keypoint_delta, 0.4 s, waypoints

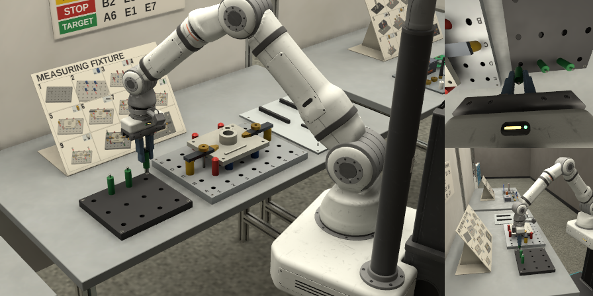R -212 859 1524, 0 100 -1, -75 0 -66, 17. Camera 949, 0 48 88, 100 0 0

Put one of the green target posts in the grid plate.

R538482571488500488514500510
